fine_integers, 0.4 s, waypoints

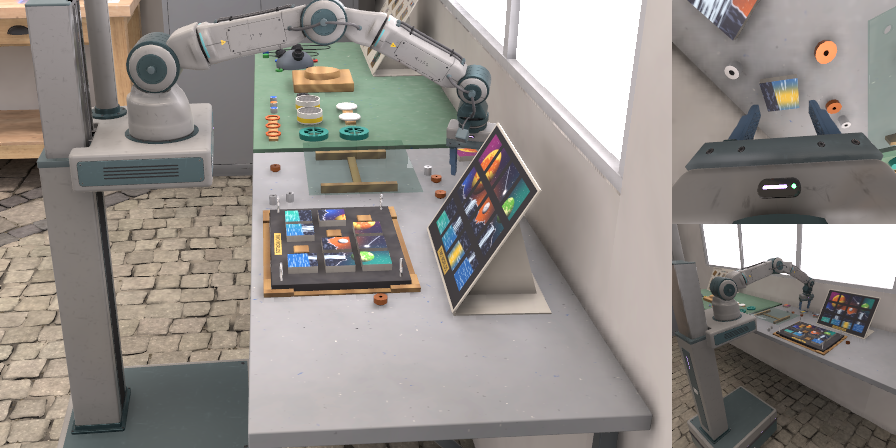R 765 -67 50, 8 19 -98, -91 41 0, 70. Base. Camera 228 -2016 822, 10 90 -41, 99 -11 0
76527,-6738,5031,-16156,24862,1720,7006,0,0,0

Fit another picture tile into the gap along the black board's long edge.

76732,-7206,1743,-16828,24448,1784,7006,1,-1,2
